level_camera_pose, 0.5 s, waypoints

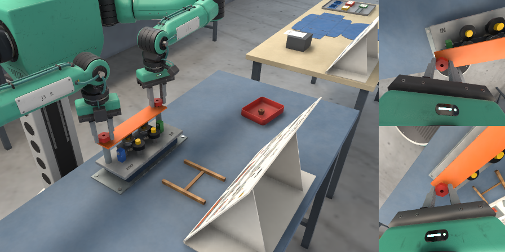R -245 568 762, 0 100 -1, 94 0 35, 32. L -109 570 955, 0 100 0, -85 0 -53, 31. Base. Camera 713, 0 57 82, 100 1 0
R439642440500600499594500535032 L473642489500600500415500447031 B500500500

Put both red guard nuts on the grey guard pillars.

R438643440501600499593499463047 L473643489501600499401501516046
